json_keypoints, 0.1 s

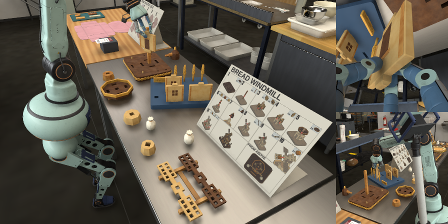R 430 109 256, 37 -27 -89, 78 61 14, 7, tips 0 -22 146, 6 1 148, -6 2 148. Base. Camera 229 -1127 690, 19 77 -61, 97 -24 0
{"arm": {"points": [385.1, 141.0, 362.7, 419.6, 100.6, 254.3, 440.3, 116.9, 258.0], "thumb": [0.0, -22.0, 146.3], "index": [5.9, 0.8, 147.7], "middle": [-5.7, 1.6, 147.6]}, "base": [0.0, 0.0, 0.000]}

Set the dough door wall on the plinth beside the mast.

{"arm": {"points": [369.7, 195.1, 333.3, 397.7, 150.3, 225.1, 415.3, 159.4, 227.7], "thumb": [0.0, -17.4, 144.4], "index": [-3.9, -3.0, 142.6], "middle": [4.9, -2.4, 141.9]}, "base": [-0.1, -0.1, 0.000]}
